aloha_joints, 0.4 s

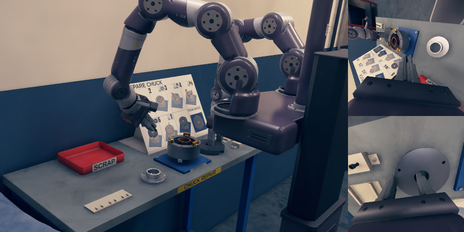R joints 3 43 47 84 -2 6 -2, 390 -208 23, 0 0 -100, -2 100 0, 52. L joints 30 31 36 96 50 55 -71, 374 208 191, 2 -71 -71, -2 71 -71, 4. Torso joints 867. Base. Camera -486 1050 616, 64 -71 -30, -73 -68 7
[0.519, 0.532, 0.630, 1.676, 0.869, 0.954, -1.246, 0.05, 0.058, 0.749, 0.818, 1.470, -0.040, 0.106, -0.043, 0.56, 0.867, 0.000, 0.000, 0.000]

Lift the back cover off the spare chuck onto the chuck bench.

[0.519, 0.533, 0.630, 1.676, 0.869, 0.955, -1.246, 0.00, 0.060, 0.748, 0.817, 1.471, -0.032, 0.107, -0.052, 0.71, 0.867, 0.000, 0.000, 0.000]
